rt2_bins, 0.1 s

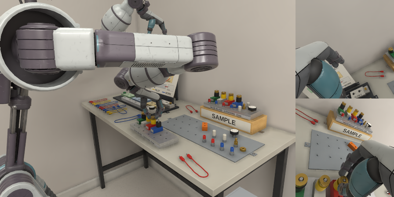R 554 -9 948, 5 -2 -100, 83 -55 5, 16, tips 22 39 153, 34 75 154, 9 75 154. L 752 159 1325, 0 0 -100, -100 0 0, 119, tips 22 14 152, 30 -130 154, 6 -130 154. Camera -125 -869 1372, 58 76 -29, 78 -62 -7

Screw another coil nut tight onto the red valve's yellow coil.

0 128 128 128 128 129 85 253 128 128 128 128 128 128 128 128 128 128 128 128 128 128 128 0 128 128 128 128 128 128 128 128 128
